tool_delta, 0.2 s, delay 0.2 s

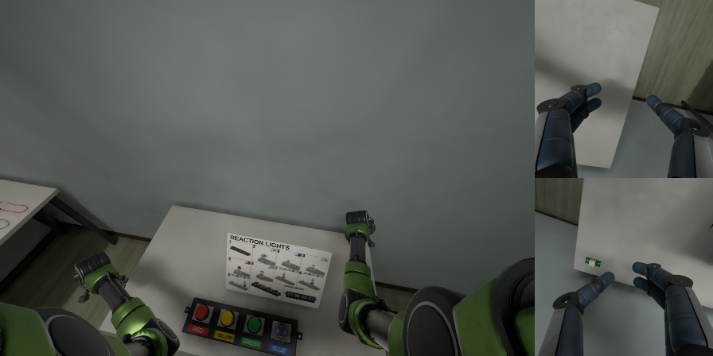R 426 922 408, -1 100 2, -97 0 -24, 25, tips 0 -21 145, 12 20 147, -12 20 146. L -627 892 205, 0 100 0, -100 0 5, 62, tips 0 40 145, 12 -39 147, -12 -39 147. Base. Camera 1024, 0 75 66, 100 0 0

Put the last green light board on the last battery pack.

R490426545500492500500t500500500i500500499m500500500 L502499499500500500500t500500500i500500500m500500500 B500500500
